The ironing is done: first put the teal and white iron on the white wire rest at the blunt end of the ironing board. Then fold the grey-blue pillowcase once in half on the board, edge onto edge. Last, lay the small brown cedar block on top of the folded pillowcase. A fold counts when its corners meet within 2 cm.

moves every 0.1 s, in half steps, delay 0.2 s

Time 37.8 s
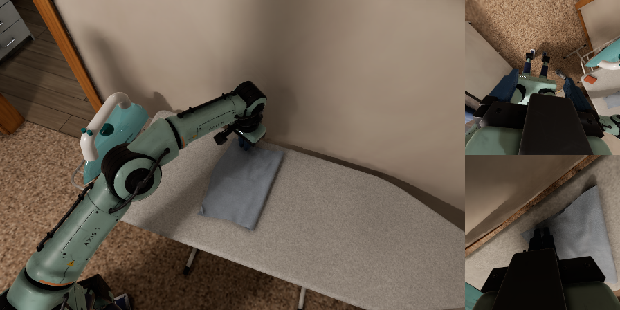C560 R522678363509599509574500432007e460619309 L342608311500600500589500545094e328579244

R500504500
hold
hold
R505502496
R511502491
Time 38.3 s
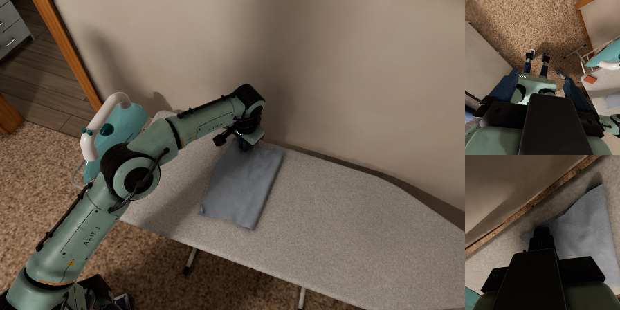C560 R522680363509599509574500432007e460619309 L342608311500600500589500545094e328579244

R515502484
R518502482
R518502482
R518502484
hold
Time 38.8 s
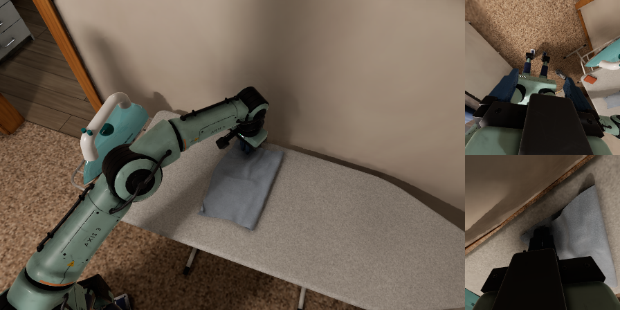C560 R525680360509599509574500432007e461619308 L342608311500600500589500545094e328579244

hold
R502502499
hold
hold
R507502499
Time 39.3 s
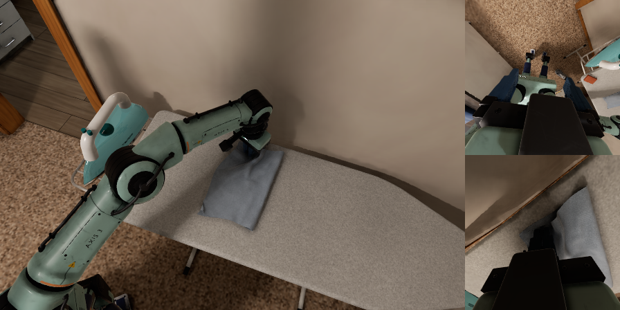C560 R526680359509599510574500432007e462619308 L342608311500600500589500545094e328579244

R511502498
R511502498
R507500499
R503494500
R503484500
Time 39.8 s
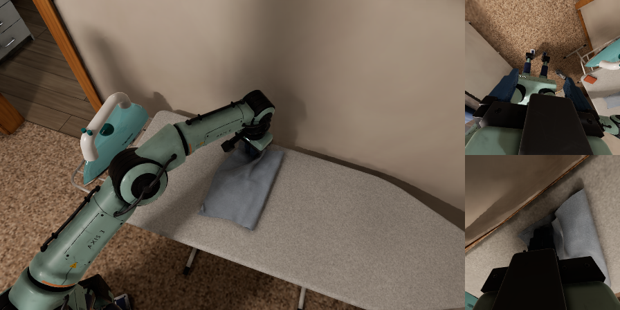C560 R527680359508599509574500432007e463621307 L342608311500600500589500545094e328579244

R501468502
R500454500
R500456500
R500466500
R500482500
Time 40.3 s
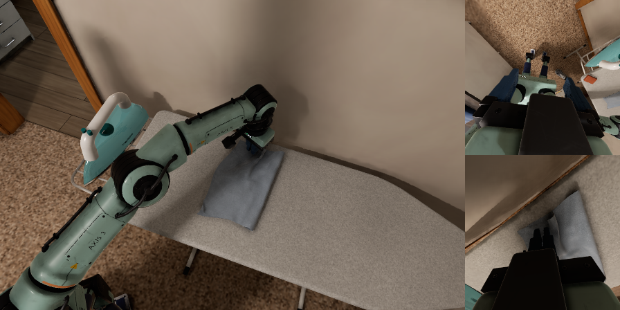C560 R528673359509599509574500432007e464621306 L342608311500600500589500545094e328579244

R500492500
hold
hold
R489498496500502500500
R475496490498504501508
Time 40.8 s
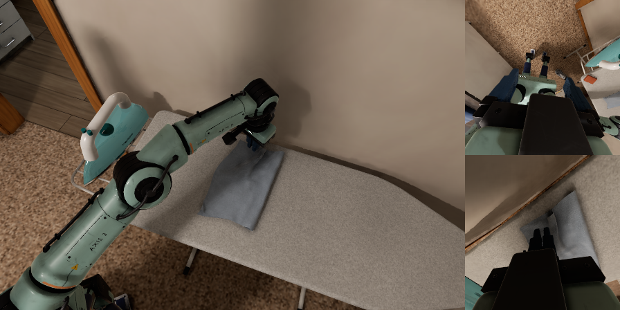C560 R528671359509599509574500432007e465621306 L342608311500600500589500545094e328579244

R446492480497508503500
R421490470495512504508e417404495
R399488460495516507500e406392480
R386486450495518507507
R379486448494520508500
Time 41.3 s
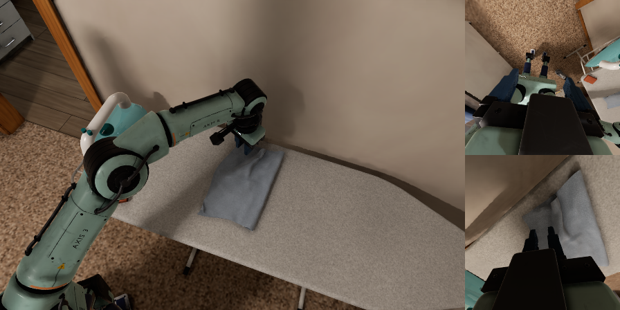C560 R518670355508599507570500429023e456610306 L342607311500600500589500545094e328579244

R376488448492520509507
R376490448492520509500
R378492450491520508507
R378492450492520507500
R378494450494520505507
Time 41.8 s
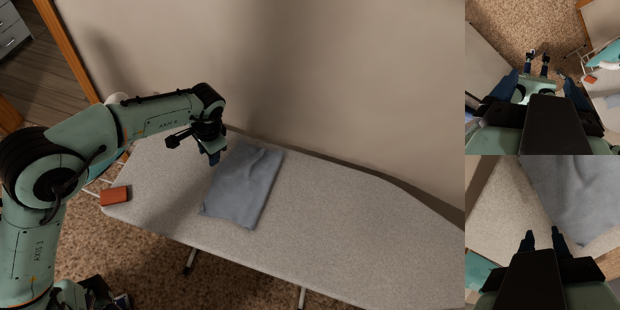C560 R493667345503600503559501419045e441588294 L342608311500600500589500545094e328578244

R378496450498520504500
R379498451498520501508
R379500451498520501500
R377500453498520501507
R377502453498520501500
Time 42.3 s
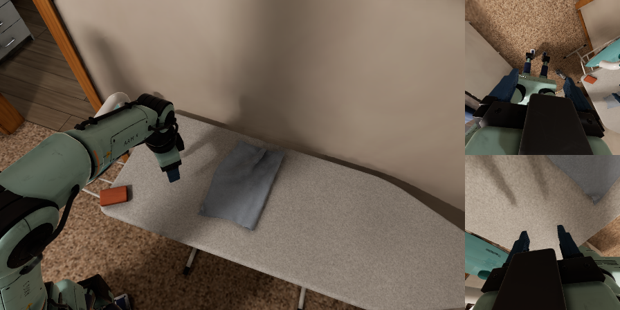C560 R464666333500600500545500411059e443577268 L342608311500600500589500545094e328578244

R380502453500520500508
R387504455500520500500
R398504458500518500500
R422504467498514501500
R446502478498510501500
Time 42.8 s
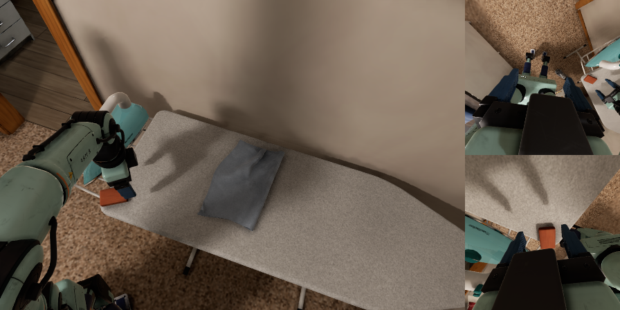C560 R439667323501600500532500405074e444575256 L342608311500600500589500545094e328578244

hold
R488500495
hold
hold
hold
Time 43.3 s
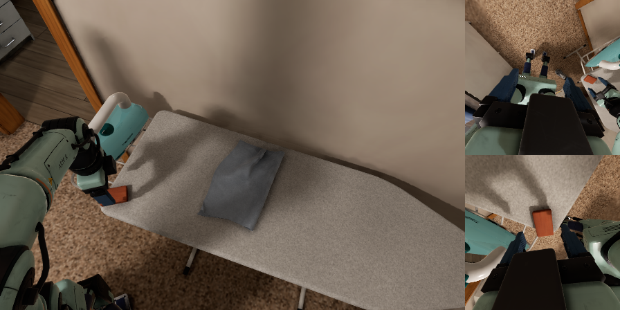C560 R432667320500600500527500404074e444575254 L342608311500600500589500545094e328578244

R497512500500502500500
R496526498500504500492
R495546497500506500500
R495560497500506500496
R496558498
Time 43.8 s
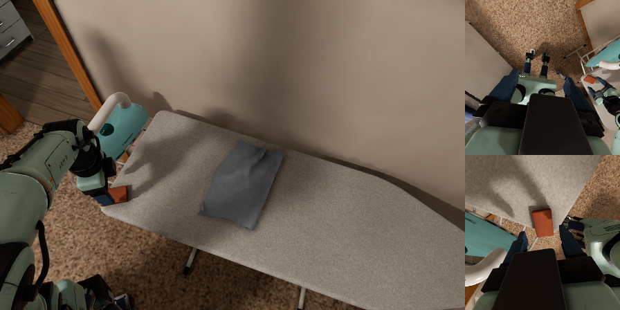C560 R431670320500600500526500403066e444575255 L342608311500600500589500545094e328578244

R496546498
R499526498
hold
hold
hold
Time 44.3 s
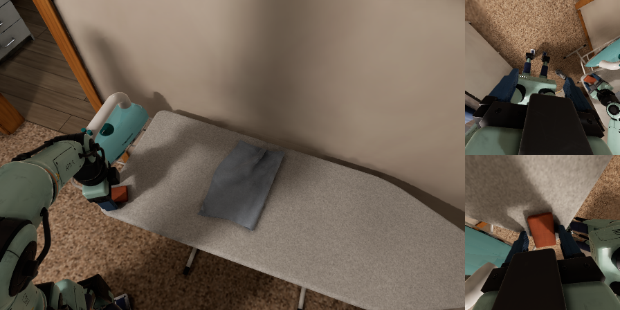C560 R430679320500600500524500403062e442575261 L342608311500600500589500545094e328578244

R500500500500500500460
R500500500500500500460
R500500503500500500460
R500500500500500500490
R500500500500500500490
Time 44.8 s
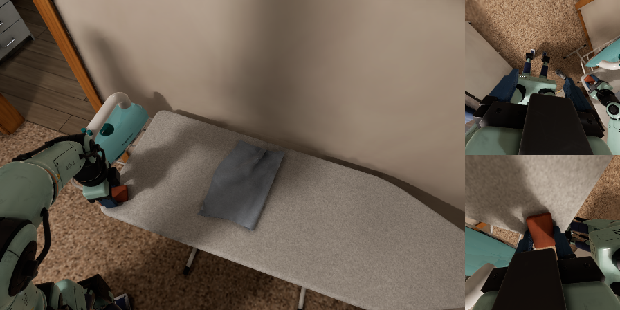C560 R431680320500600500524500403044e442575261 L342608311500600500589500545094e328578244

R500500500500500500490
hold
hold
hold
R500494500
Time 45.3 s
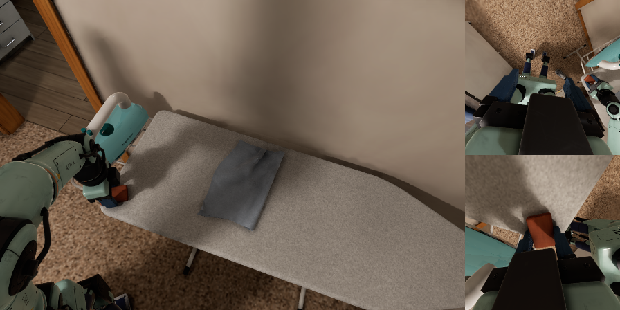C560 R431680320500600500524500403044e442575261 L342608311500600500589500545094e328578244

R500484500
R500466500
R500454500
R500456500
R500468500
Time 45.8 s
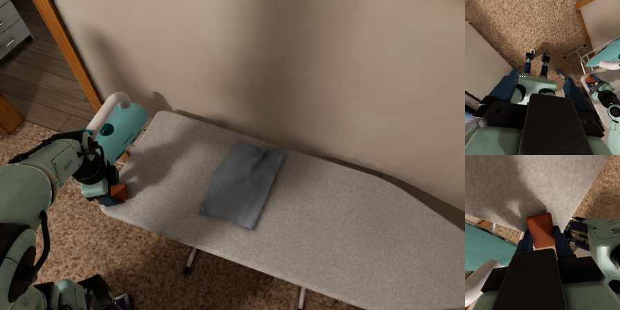C560 R431676320500600500524500403044e442575260 L342608311500600500589500545094e328578244

R500482500
hold
hold
hold
R511498501
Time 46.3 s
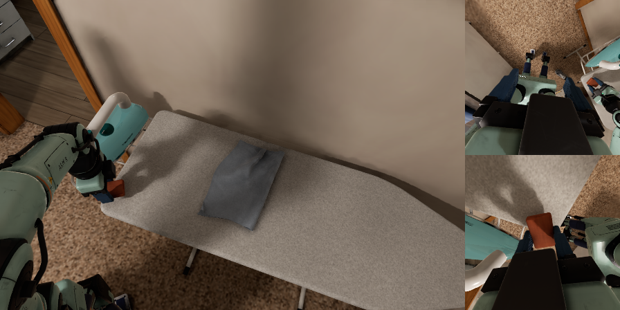C560 R431671320500600500524500403044e443575256 L342608311500600500589500545094e328578244

R527498503
R555498506
R580496507
R606496509e511506498
R620494510
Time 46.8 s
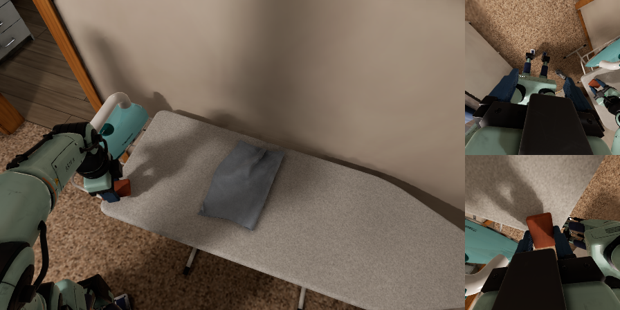C560 R438670320500600500524500403044e443575255 L342608311500600500589500545094e328578244

R625494511
R630494510
R630494510
R630496510
R628496511
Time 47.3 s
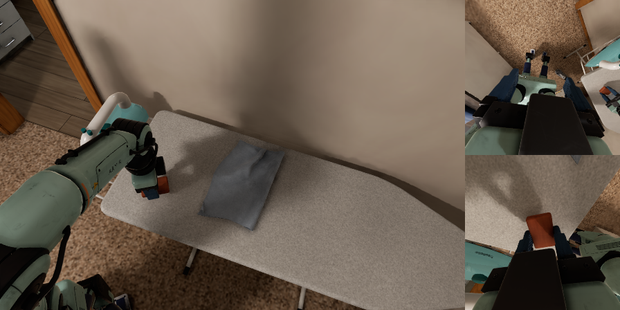C560 R465669323500600500524500403044e445576259 L342608311500600500589500545094e328579244

R628496511
R628494511
R630494513
R628496511
R624502512
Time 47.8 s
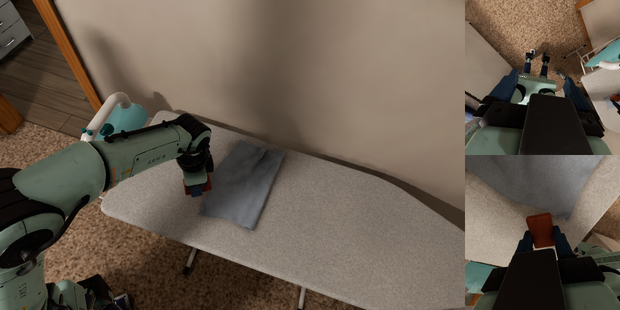C560 R492668325499600499523500403044e441580279 L342608311500600500589500545094e328579244

R607518511
R587534507
R562548505
R542552503
R523546502
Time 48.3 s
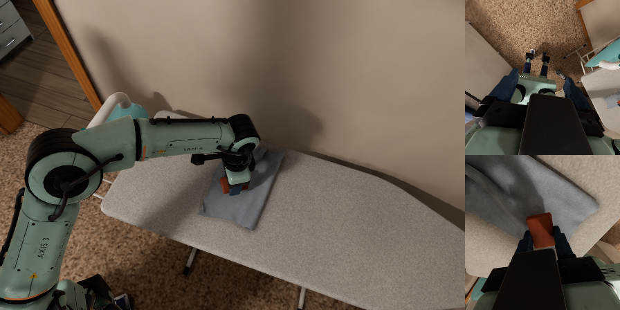C560 R514672327500600499524499403044e447596299 L342608311500600500589500545094e328579244

R510534502
R503518500
hold
R500502500
hold
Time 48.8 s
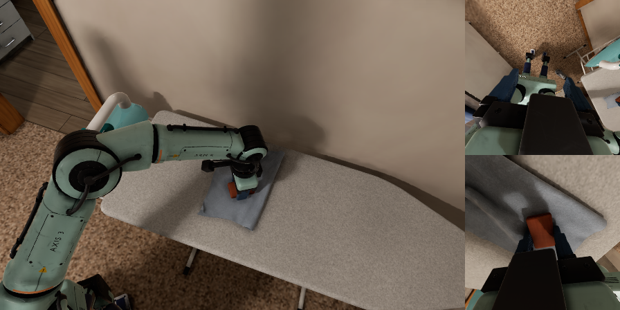C560 R517679327500600500524500403044e449600302 L342608311500600500589500545094e328579244

hold
R500500500500500500522
hold
hold
hold
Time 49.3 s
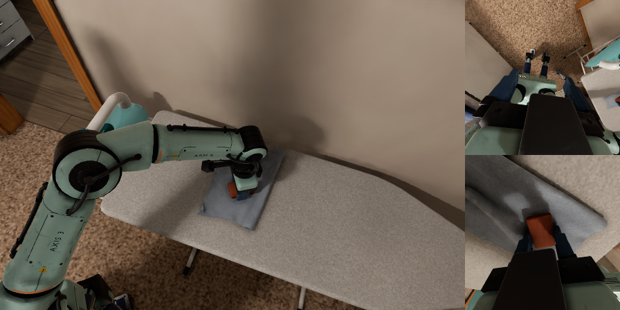C560 R517679327500600500524500403066e449600302 L342608311500600500589500545094e328579244

R500494500
R500484500
R499462498
R495436497
R487412488500500500508
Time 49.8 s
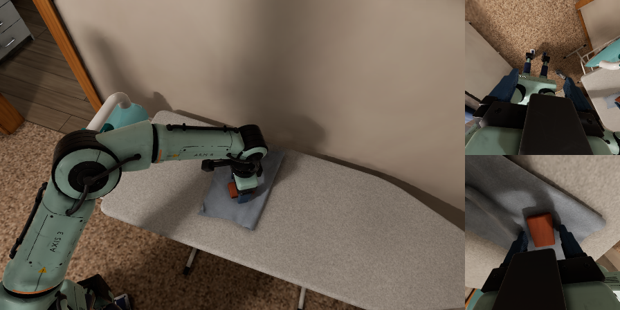C560 R517678327500600500524500403066e449600302 L342608311500600500589500545094e328579244

R475398477
R462394465500500500510
R449396457
R445406452500500503510
R447416451
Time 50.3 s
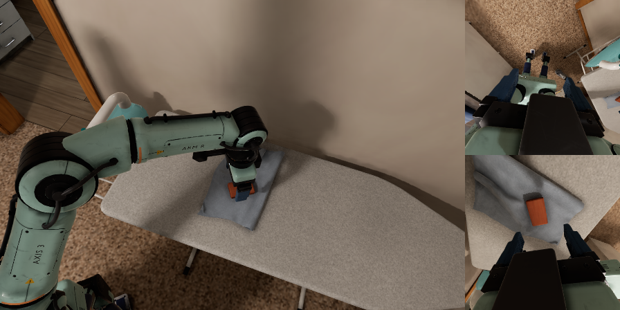C560 R511656322501600500524500403084e444587289 L342608311500600500589500545094e328579244

R455434457
R468452469
R480470483
hold
R496494498
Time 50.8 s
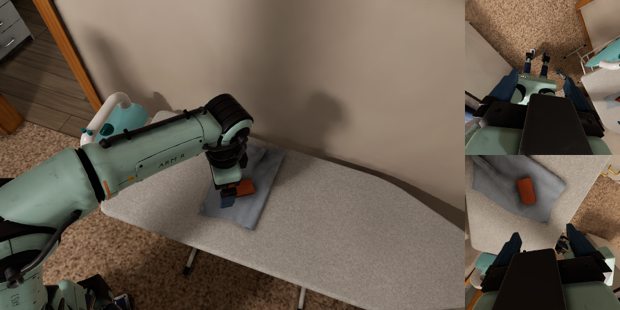C560 R503643314500600500524500403094e443578270 L342607311500600500589500545094e328579244

R499498498500500500500
hold
hold
hold
hold
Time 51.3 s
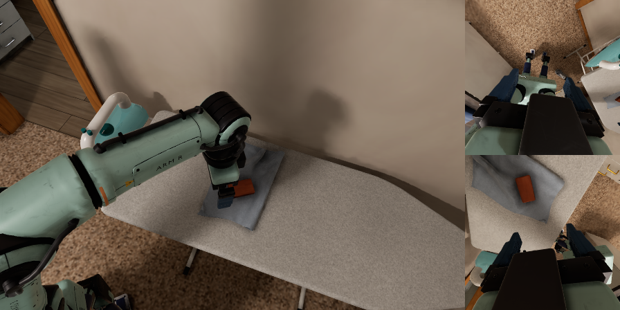C560 R502641313500600500524500403094e444577267 L342608311500600500589500545094e328579244

hold
hold
hold
hold
hold
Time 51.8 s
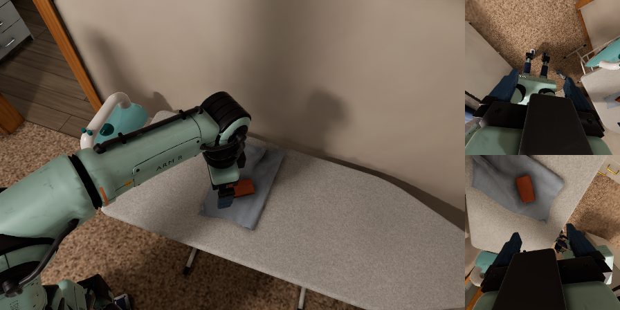C560 R502641313500600500524500403094e444577267 L342608311500600500589500545094e328579244

hold
hold
hold
hold
hold
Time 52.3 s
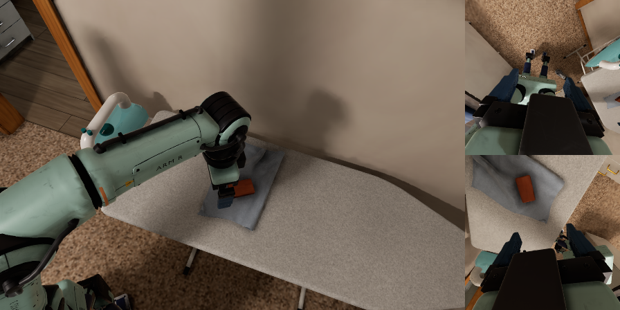C560 R502641314500600500524500403094e444577267 L342608311500600500589500545094e328579244

hold
hold
hold
hold
hold
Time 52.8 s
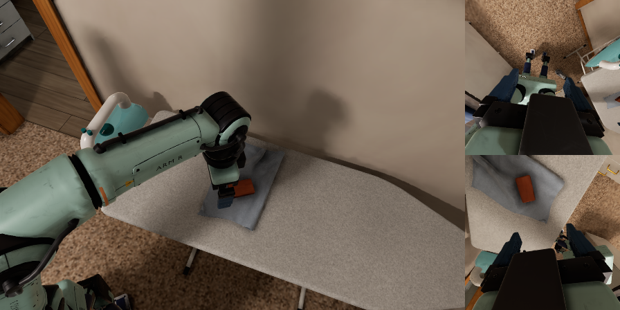C560 R502641314500600500524500403094e444577267 L342608311500600500589500545094e328579244

done
